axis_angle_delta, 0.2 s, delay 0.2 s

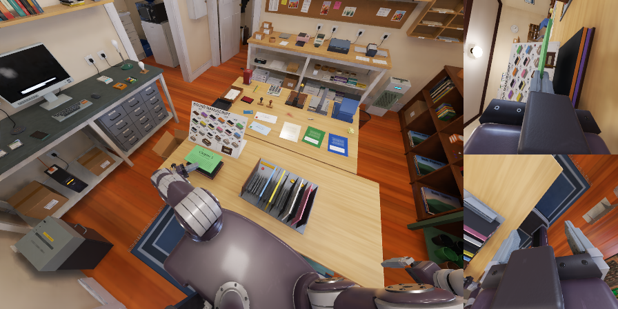R 255 -417 307, 1 -1 -100, -56 -83 0, 94. L 325 513 82, 89 -46 1, 0 -3 -100, 5. Base. Head 33 54. Camera 3 41 915, 50 32 -81, 54 -84 0

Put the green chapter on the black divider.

right position: 0.0 0.0 0.0; rotation: 0.99 -0.11 0.00 0.1
left position: -0.1 0.0 -0.2; gripper: 0.0
base: 0.0 0.0 0.0
